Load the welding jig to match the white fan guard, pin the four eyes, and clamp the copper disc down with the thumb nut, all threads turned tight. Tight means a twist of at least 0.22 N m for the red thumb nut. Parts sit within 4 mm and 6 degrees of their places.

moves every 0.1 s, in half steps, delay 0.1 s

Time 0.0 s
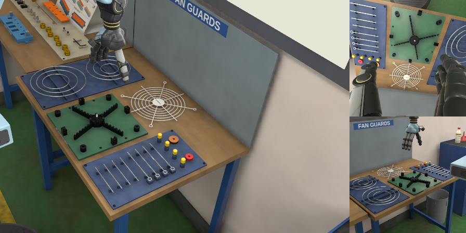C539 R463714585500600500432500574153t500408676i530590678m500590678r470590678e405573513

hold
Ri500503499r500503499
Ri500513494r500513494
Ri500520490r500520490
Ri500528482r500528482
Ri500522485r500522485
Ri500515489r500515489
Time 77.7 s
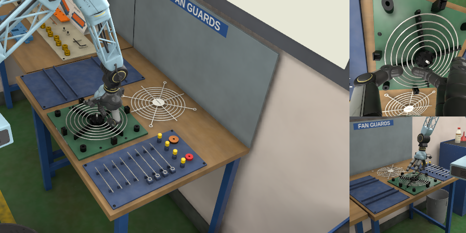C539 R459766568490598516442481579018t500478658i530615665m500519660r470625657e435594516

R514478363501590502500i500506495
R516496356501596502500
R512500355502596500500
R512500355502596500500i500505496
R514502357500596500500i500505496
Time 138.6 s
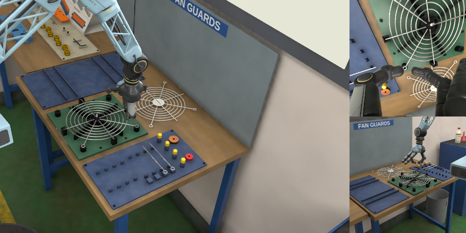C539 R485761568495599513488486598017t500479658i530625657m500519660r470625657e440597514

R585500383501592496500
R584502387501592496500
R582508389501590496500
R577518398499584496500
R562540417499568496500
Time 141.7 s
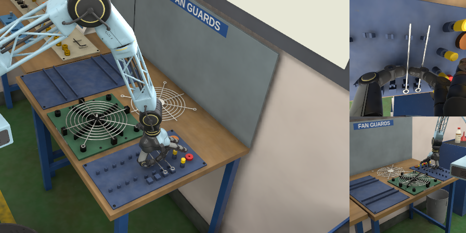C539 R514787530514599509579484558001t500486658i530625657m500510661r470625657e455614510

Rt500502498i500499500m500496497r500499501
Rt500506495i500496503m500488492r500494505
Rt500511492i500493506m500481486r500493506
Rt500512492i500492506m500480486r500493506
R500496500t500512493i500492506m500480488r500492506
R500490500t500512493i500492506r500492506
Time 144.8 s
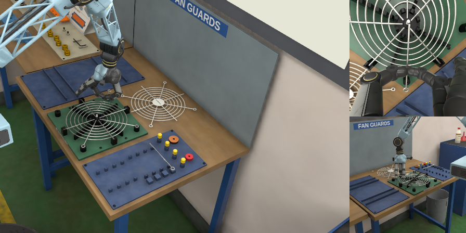C539 R451775612489599495402490517000t500489657i530616664m500506660r470616664e442616546

hold
hold
hold
R500512498
R502522499500498500500
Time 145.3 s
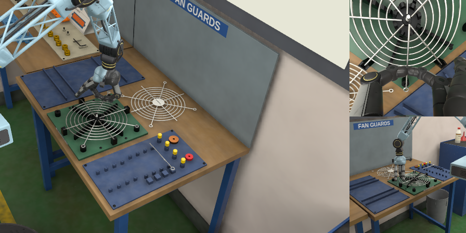C539 R451777612489599496402490518000t500489657i530616664m500506660r470616664e442617546

R500528498
R500522500
R500514500502500499500
R500504500
hold
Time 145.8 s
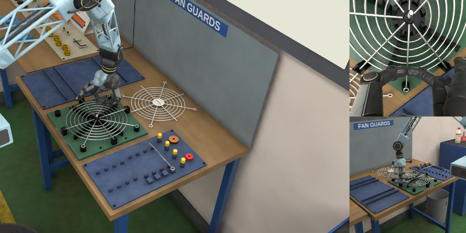C539 R451782612489599496402490517000t500489657i530616664m500506660r470616664e443620548

hold
hold
R502502500t500501500m500498499
Rt500500499m500499500
Rt500499500m500501500
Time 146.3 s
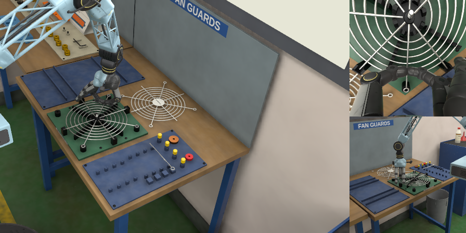C539 R451782612489599497402490517000t500489658i530616664m500506660r470616664e443620548

R500498500
Rt500498500m500502500
R500496500t500498500m500502500
R500494500t500494500m500506500
R498490500t500492500i500504497m500510500r500505497
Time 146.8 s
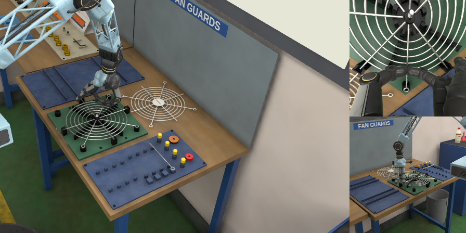C539 R451782612489599497402490517000t500486658i530616664m500509660r470616664e443619548

R499474498t500492500i500506495m500510500r500507495
R503454497500504500500t500495500i500507495r500507495
R517422482500516502500i500505496
R535404461500534502500r500503498
R563420429501560502500i500501499
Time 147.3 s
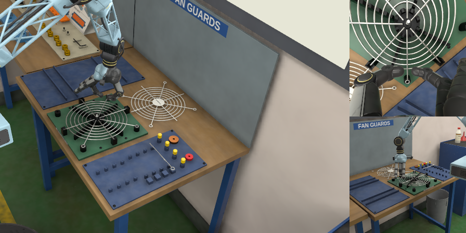C539 R454767609489599498404490528017t500479657i530624657m500519660r470624658e440609539

R584454406503582503500
R597484393505592505500
R598496391505596503500r500501499
R598500389506596501500
R596500390504596499500r500502498
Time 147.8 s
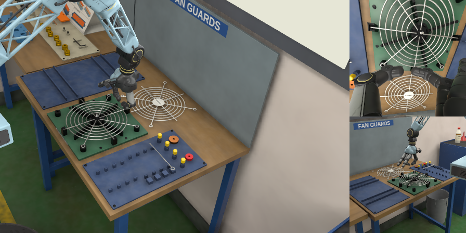C539 R477761584490599511452485586017t500479657i530624657m500519660r470623659e442601519

R596500390504594499500
R595500392505594497500
R593500392505594497500
R593500394505594497500
R593506396503592495500
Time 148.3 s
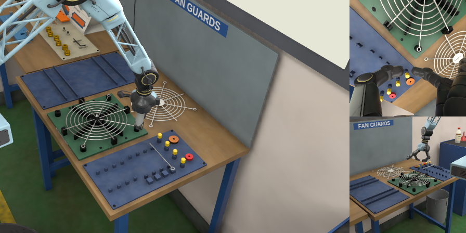C539 R502761556504598519532481593017t500479657i530624657m500519660r470623659e443599508

R587518402501588494500
R572540419500574494500
R556562440499556496500
R536574464499534496500
R518574480499518498500
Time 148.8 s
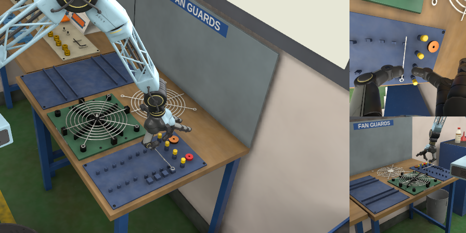C539 R519772537516598514578479559017t500479657i530624657m500519660r470623659e450606509

R506554493499506498500
R500530500
R499510504
R498504501
hold
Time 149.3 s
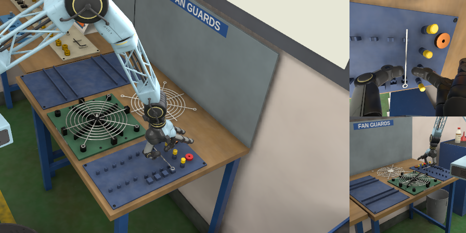C539 R520780536518598513579478557017t500479657i530624657m500519660r470623659e453612510

hold
hold
R500512502
R501524502
R502530500
R502524500
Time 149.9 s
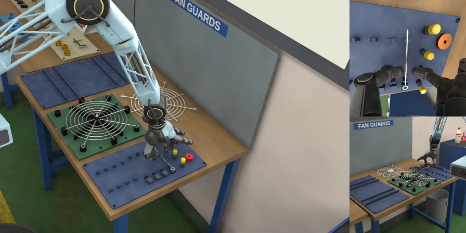C539 R520783537517598513579479557017t500479657i530624657m500519660r470623659e455615511

R500514500
R500506500
hold
hold
Rt500502500m500498500r500502498
Rt500505500m500495500
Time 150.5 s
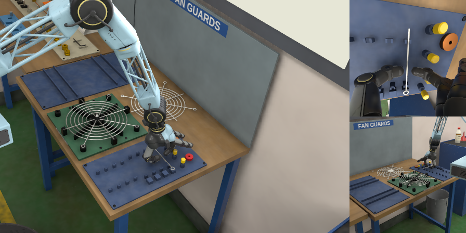C539 R520786537518598513579478557017t500479657i530624657m500519660r470623659e457616511

hold
Rt500504500m500495500
Rt500503500m500495500
Rt500503500m500495500
Rt500503500m500495500
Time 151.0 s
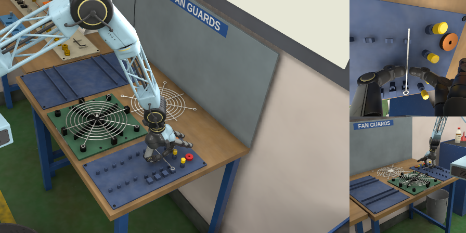C539 R520786537518598513579478557004t500484658i530624657m500511660r470622659e456616511

Rt500504500m500495500
Rt500504500
R500494500t500502499m500496498r500502498
R500484500t500506495i500494505m500489492r500499501
R500464500t500509493i500493506m500483488r500496504
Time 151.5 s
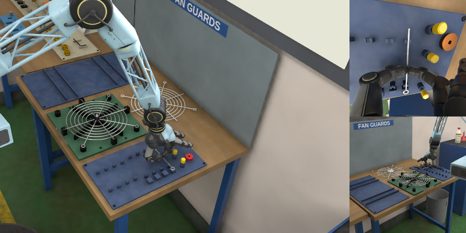C539 R520785536518598513579478557000t500487657i530624658m500507659r470621660e456615511

R493446504500504500500t500507495i500493506m500487491r500494505
R469432517500520502500t500509495i500492506m500485491r500494505
R445432531500536502500i500492506m500484490r500494504
R428452541500548502500t500510495i500492506
R421480544499554504500t500510494i500492505m500483489r500497502e434468590
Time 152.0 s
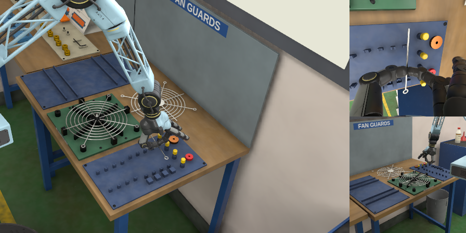C539 R511770542519598509590478539000t500488657i530612667m500507659r470612667e442602521

R416498545499558504500t500511494i500493504m500482488r500493504e441482588
R416502547499558504500t500511493i500495503m500481487r500492505e439486588
R412500548499558504500i500494503m500481486e437488587
R412500546499558504500t500512493i500493503m500480486r500493504e436492583
R414500546499558504500e435492578
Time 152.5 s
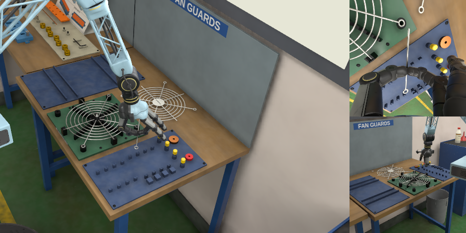C539 R490770553518598500598482490000t500488657i530601673m500507660r470604672e427598541

R414500546501558504500t500512492i500494503m500479485r500495503e434496572
R416500547501558502500i500496502r500496502e433496568
R416502545501558502500
R416500545501558502500
R414500546501558502500i500499501r500498501
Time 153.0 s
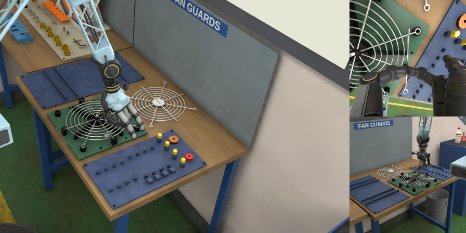C539 R468770564514599494580485442000t500488658i530596676m500507660r470598675e410597558

R413500548502560500500
R409500549502562500500
R409500549504562501500
R409500551504562501500
R407500551504564501500
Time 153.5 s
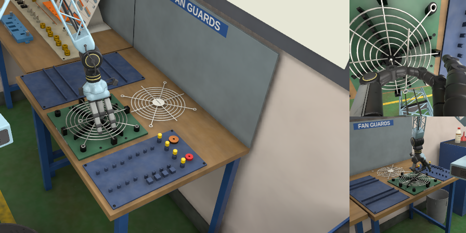C539 R443770577508599490533488406000t500488658i530595676m500507660r470596676e388598572

R404500552502564500500
R407502549502562500500
R417510543502556499500
R438526532502542499500
R462536521502528500500
